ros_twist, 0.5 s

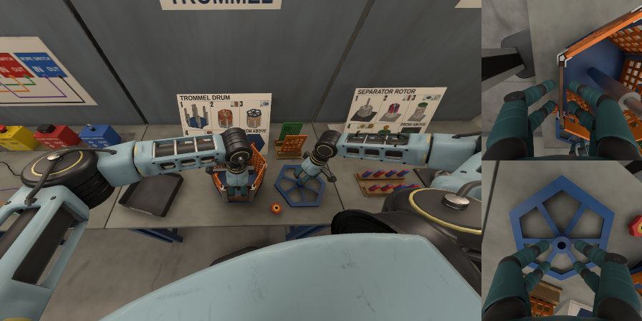R 334 -391 82, 0 0 -100, -21 98 0, 36, tips 19 -26 131, 19 26 131, -19 26 131, -19 -26 131. L 348 -94 174, 0 0 -100, 95 -31 0, 18, tips 19 17 131, 19 -17 131, -19 -17 131, -19 16 131. Base. Camera 120 -26 692, 52 -18 -83, -33 -94 0

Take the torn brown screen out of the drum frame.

right_twist: {linear: {x: 0.000, y: 0.000, z: 0.000}, angular: {x: 0.00, y: 0.00, z: 0.00}}
right_gripper: {position: 0.035}
right_thumb: {thumb_x: 0.000, thumb_y: 0.000, thumb_z: 0.000}
right_index: {index_x: 0.000, index_y: 0.000, index_z: 0.000}
right_middle: {middle_x: 0.000, middle_y: 0.000, middle_z: 0.000}
right_ring: {ring_x: 0.000, ring_y: 0.000, ring_z: 0.000}
left_twist: {linear: {x: 0.001, y: 0.000, z: -0.002}, angular: {x: 0.00, y: 0.00, z: 0.00}}
left_gripper: {position: 0.009}
left_thumb: {thumb_x: 0.000, thumb_y: -0.010, thumb_z: 0.000}
left_index: {index_x: 0.000, index_y: 0.007, index_z: 0.000}
left_middle: {middle_x: 0.000, middle_y: 0.007, middle_z: 0.000}
left_ring: {ring_x: 0.000, ring_y: -0.009, ring_z: 0.000}
cmd_vel: {linear: {x: 0.000, y: 0.000}, angular: {z: 0.000}}
